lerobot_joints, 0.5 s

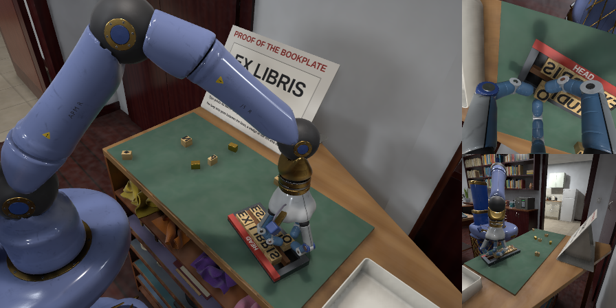R joints 21 33 -17 98 2 47 -116, 452 -300 48, -4 -14 -99, 18 97 -14, 24, tips 0 -18 130, 19 8 132, -20 8 132. Torso joints 453. Base. Camera 55 -555 642, 51 59 -62, 77 -64 4
{"j1.pos": 20.8, "j2.pos": 33.4, "j3.pos": -17.0, "j4.pos": 97.9, "j5.pos": 2.1, "j6.pos": 47.1, "j7.pos": -115.6, "grip.pos": 17, "thumb_x.pos": 0.0, "thumb_y.pos": -18.4, "thumb_z.pos": 130.0, "index_x.pos": 19.2, "index_y.pos": 7.7, "index_z.pos": 132.1, "middle_x.pos": -19.7, "middle_y.pos": 8.4, "middle_z.pos": 132.0, "t1.pos": 452.6, "forward.pos": 0.0, "left.pos": 0.0, "turn_left.pos": 0.0}

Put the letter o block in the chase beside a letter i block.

{"j1.pos": 20.6, "j2.pos": 33.6, "j3.pos": -16.8, "j4.pos": 99.7, "j5.pos": 2.1, "j6.pos": 45.0, "j7.pos": -115.3, "grip.pos": 7, "thumb_x.pos": 0.0, "thumb_y.pos": -18.9, "thumb_z.pos": 130.1, "index_x.pos": 11.2, "index_y.pos": 6.5, "index_z.pos": 128.1, "middle_x.pos": -11.7, "middle_y.pos": 6.9, "middle_z.pos": 128.0, "t1.pos": 452.6, "forward.pos": 0.1, "left.pos": 0.0, "turn_left.pos": 0.0}
